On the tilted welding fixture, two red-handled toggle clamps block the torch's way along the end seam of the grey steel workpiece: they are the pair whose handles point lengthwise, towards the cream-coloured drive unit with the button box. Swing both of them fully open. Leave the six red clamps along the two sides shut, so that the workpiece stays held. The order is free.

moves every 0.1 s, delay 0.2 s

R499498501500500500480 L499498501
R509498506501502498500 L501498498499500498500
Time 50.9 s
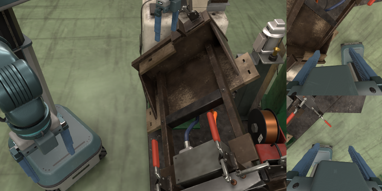C547 R449631319500600500431500428080e432568338 L521631447501600500431501428080e498568459

R524498513503505494500 L505498495497500495500
R537497520505507491500 L507497493495501492500
R546495525506509489500 L509496491494501490500
R549493527506510487500 L510495489494500489500
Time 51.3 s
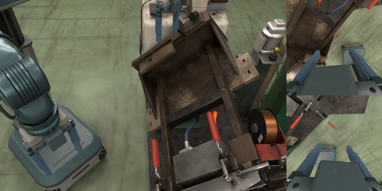C547 R458631324508600504426509433060e436568340 L523631445507600496430503428080e496568459

R550492528507510487500 L511493489494500489500
R550490527507510487500 L511492490494501489500
R551489526507510487500 L510491490494501489500
R549487526507510487500 L510490489494501489500
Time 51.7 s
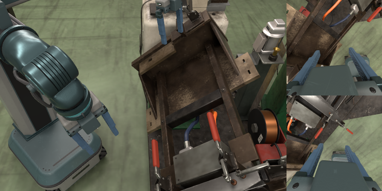C547 R481629336527596511420529447060e445568346 L528629440523596487430507429080e491568460

R549486526507510487500 L510489489494501489500
R549484526506510487500 L510487489494500489500
R549483525506510488500 L510486490494500489500
R548482525507510488500 L510485490494501489500
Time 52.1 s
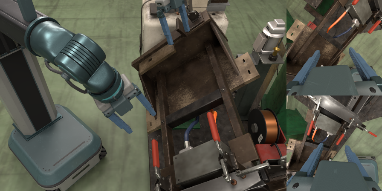C547 R503623347546587515421548463060e455568353 L533625435538590479431512428080e487568460

R547481524507510488500 L510484489494501489500
R547480525506509487500 L510483489494501489500
R547479524506509487500 L510482490494501489500
R547478524506510488500 L510481490493500489500
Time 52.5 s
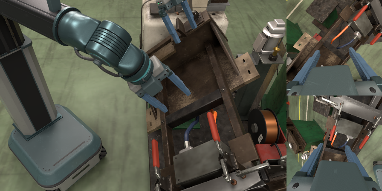C547 R522617356561578515425563478060e462568360 L537620431550582472433517428080e484568461

R547477524506510488500 L509480490493500489500
R540479521505508489500 L508481491495501490500
R531482516504507491500 L506484493496501492500
R518487510503504494500 L503489496497500495500
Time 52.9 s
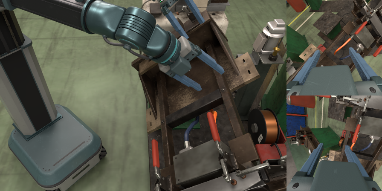C547 R545608368577563511437577496060e475568373 L542611426563568463435521427080e481568461

R506493504 L500494499
hold
hold
hold
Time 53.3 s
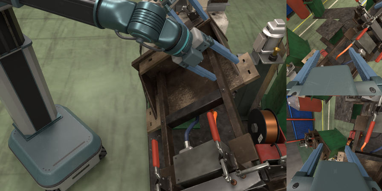C547 R551606370580559510441581501060e478568376 L544609425566565462436522426080e481568461

hold
hold
L498498500
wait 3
R499500501 L498499501
R499504501e501506500 L498504501e500506500
R499509501e500512500 L499510500e501512500
R499515500e500517500 L499515500e501517500
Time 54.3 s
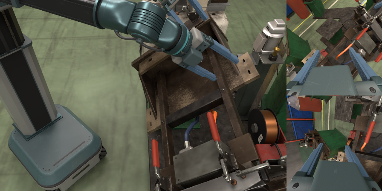C547 R551606370580559510441581500060e478568376 L543609425566565462436522426080e480568461

R499520500e501520500 L499520500e501520500
R498524500e502522500 L499524501e503522499
R498525500e502522500 L499525501e503522499
R499524501e502522500 L498524500e502522499
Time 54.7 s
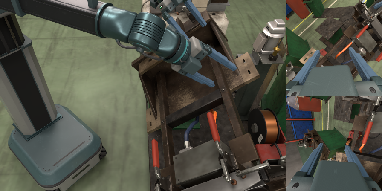C547 R551614370580559510440580500060e478578376 L543618425566565462436522426080e481578461

R499524501e502522500 L498524500e501522499
R498522500e501521500 L499523500e501521499
R498522500e500521500 L499522500e501521500
R499523500e501521500 L499523500e501521500
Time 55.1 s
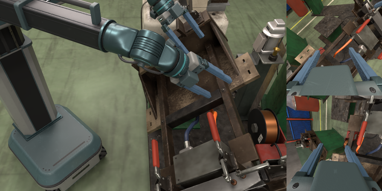C547 R551625370579560510439579500060e479588376 L543628425565566462436521426080e481588461

R499523500e502522500 L498523501e501522500
R499522500e501522500 L499522501e500522500
R498522500e500522500 L499522500e501522500
R498522500e501522500 L499523500e501522499
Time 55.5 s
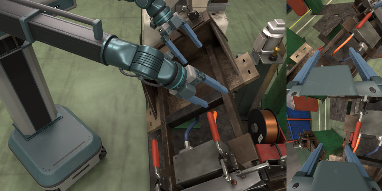C547 R551635370579560510439579500060e479598376 L543638425565566462436521426080e481598461

R499522501e501521500 L498522500e501521500
R499522501e501522500 L498522500e500522500
R499522501e501522500 L499522500e501522500
R499521500e501522500 L499522501e501522500
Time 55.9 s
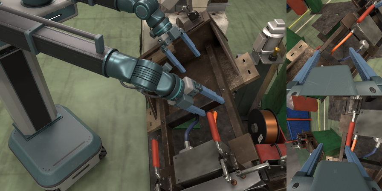C547 R550645370579560510440580500060e479608376 L543648425565566462436521426080e481608461

R499518500e499521500 L499519501e499521501
R499513500e498518500 L499513500e498518501
R498507500e499510500 L499507500e499510501
hold
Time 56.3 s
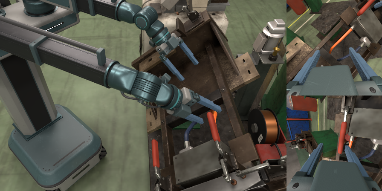C547 R551654370580559510441580500060e478617376 L543657425566565462436522426080e480617461

hold
hold
hold
R504506500500501505496
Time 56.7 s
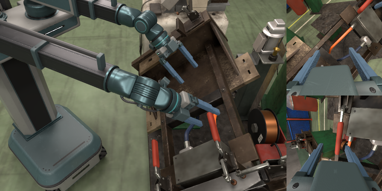C547 R550655370580559510441581500060e478618375 L543659425566565462436522426080e480618461

R509514501499501509500
R512517501498500511500
R511517500499500512500
R508513500499500510500
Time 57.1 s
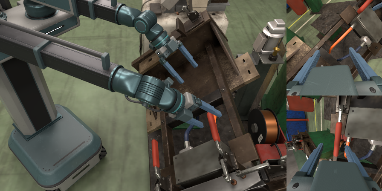C547 R553660370575566509434575500056e486618376 L543659425566565462436522426080e481618461

R505508501499500506460
R501503501499500503460
R499500500500500501460
R499499500500500500472
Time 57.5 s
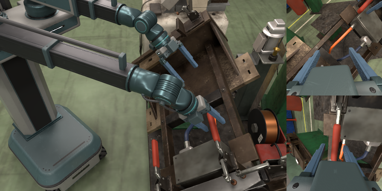C547 R557665370566575508425566499035e493618376 L543659425566565462436522426080e480618461

R500498500500500500500
hold
hold
R497495500505496499500
R494491499511492497500
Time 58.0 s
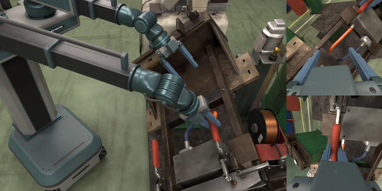C547 R557666370565575508424565499017e493618376 L543659425566565462436522426080e480618461

R489485497513490495500
R485480493513492493500
R482475487512494490500
R480472481510497489500
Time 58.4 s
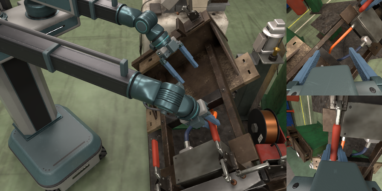C547 R555663370565571526426568499018e491618364 L544659425566565462436522426080e480618461

R482475476507501489500 L498497500
R485479473503503489500
R488482470497506489500
R490484468493509489500
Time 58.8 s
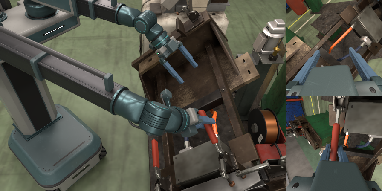C547 R548654364572557539436576507022e481618352 L543659425566565462436522426080e480618461

R493487471491511490500 L498498500
R496491477490511492500
R497493483489510494500
R498494486489509495500
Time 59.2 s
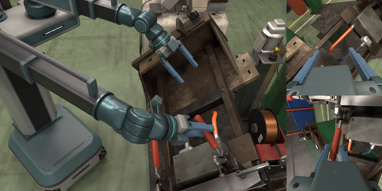C547 R545650354581551528445583508026e474618351 L543659425566565462436522426080e480618461

hold
R499495493
hold
hold
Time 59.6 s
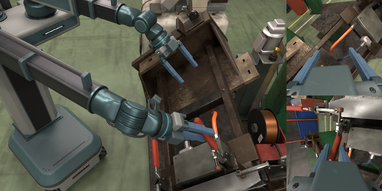C547 R545650350585550513449586504027e471618356 L543659425566565462436522426080e480618461

hold
R499495496498501498515
R499495496498501498511
hold
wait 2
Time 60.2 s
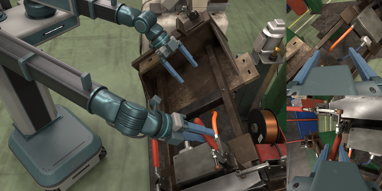C547 R545650350585550513449586504027e471618356 L543659425566565462436522426080e480618461

R499495500499501498500
R496495501499501498522
R484493500500500498500
R470491499501499496500 L499498500
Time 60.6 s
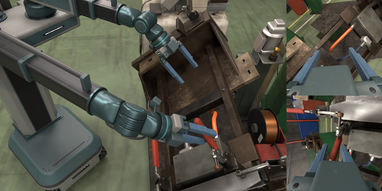C547 R545649349586549511450587503038e470618356 L543659425566565462436522426080e480618461

R457490501502498496500
R451491505503497497500
R450496512504496500500
R453501520506494503500
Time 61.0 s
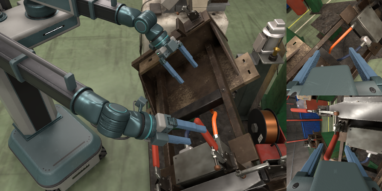C547 R530646349588545514454589504060e453618356 L543659425566565462436522426080e480618461

R459507529507491506500
R465511533507490509500
R476511530506491509500
R486509523504493508500
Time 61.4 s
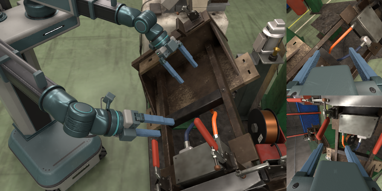C547 R511648359583548527449586507060e439618359 L543659425566565462436522426080e480618461

R493505513502496505500
hold
hold
hold
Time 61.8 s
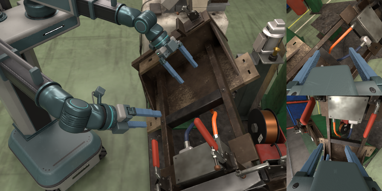C547 R506652367576554536440580507060e439618361 L543659425566565462436522426080e480618461

hold
hold
R499497501
hold
R499498501500500500500
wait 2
R499499500 L499499500
R499503500e500506499 L499503500e500506500
R499510500e500513499 L499510501e500513501
R499516501e500518499 L499517501e500518501
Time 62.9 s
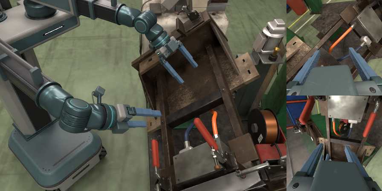C547 R506652367576554537440580507060e439618360 L543659425566565462436522426080e480618461

R499521501e501520500 L499521500e502520499
R499525501e502522500 L499525500e503522498
R499525500e502522499 L499525501e503522499
R499523500e502521499 L499524501e502521500
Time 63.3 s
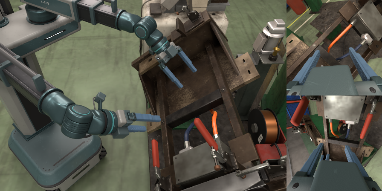C547 R506661367576554537440580507060e439628361 L543667425566565462436522426080e481628461

R499523500501500498500e501522499 L499524500e501522499
R499522501e501521499 L499523500e501521499
R499522501e501522499 L499521500e500522500
R499523500e501521499 L499522501e501521500
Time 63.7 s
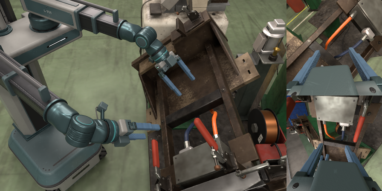C547 R506671367575555536439579506060e440638361 L543678425565566462436521426080e481638461

R499523500e501522499 L499523501e501522500
R499523500e501522499 L500523500e501522500
R499523501e501522500 L499523500e501522499
R499522501e501522500 L499522501e501522500
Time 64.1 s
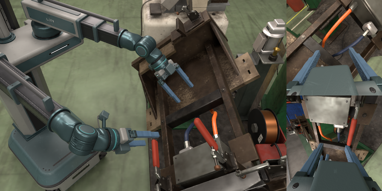C547 R506681367575555536439579506060e439648360 L543688425565566462436521426080e481648461

R499522501e501522499 L499522501e500522500
R499520500e500522499 L499520500e500522500
R499515500e499520498 L499515500e498520501
R499508500e500512499 L499508500e499512501
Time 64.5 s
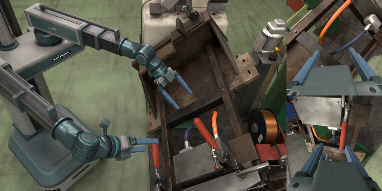C547 R506691367576554537440580507060e439658360 L543698425565566462436521426080e481658461

hold
L499497501
hold
hold
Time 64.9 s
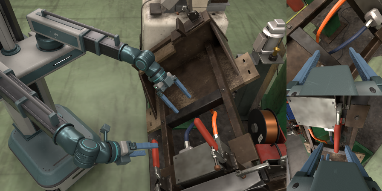C547 R506694367576553537441580507060e439661360 L543701425566564462436522426080e480661461

R505506503498500504496
R511514506496500508500
R514516507495499509500
R513515507496499509500
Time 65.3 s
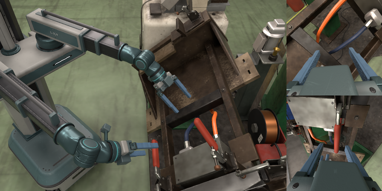C547 R508697368574557536438578505060e443661362 L543701425566564462436522426080e480661461

R510511505497500507500
R506507504497500504460
R502503502498500502460
R500500501499500501460
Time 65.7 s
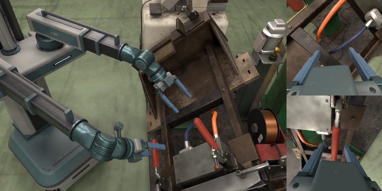C547 R513703370567567533429570501049e451661365 L543701425566564462436522426080e480661461

R499499501500500500472
R500498501
hold
hold
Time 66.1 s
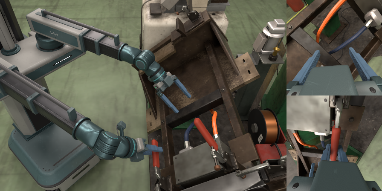C547 R513704371565568532428569500018e452661365 L543701425566564462436522426080e480661461

hold
hold
R497494501505497499500
R494491500510493499500
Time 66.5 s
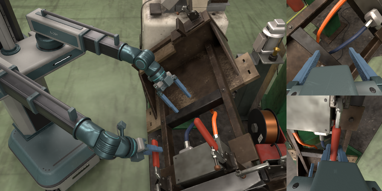C547 R513704371565569532427569499018e453661365 L543701425566564462436522426080e480661461

R489485498514490499500 L499498500
R484479495516489499500
R482477491516489499500
R482476487515490498500
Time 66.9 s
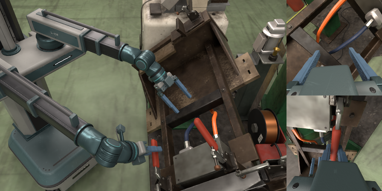C547 R512702371560566546427568499018e454661358 L544702425566564462436522426080e480661461

R482476481514492498500
R483477476513493498500
R485480472510495498500
R488483471508497498500
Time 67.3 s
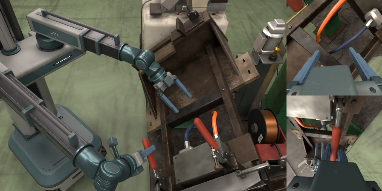C547 R504693366546552572426567500017e457661335 L543701425566564462436522426080e480661461

R492487474506499498500
R495491480503500498500
R497493486502502498500
R498495489501502498500
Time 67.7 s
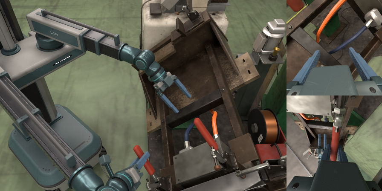C547 R500688357540544581426567501017e457661323 L543701425566564462436522426080e480661461

hold
hold
hold
R499495492501502498521
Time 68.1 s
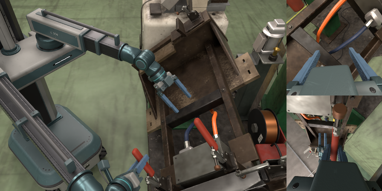C547 R500688355539543581425567501017e457661322 L543701425566564462436522426080e480661461

hold
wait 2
R499496500
L499498501
R494497495500501499540
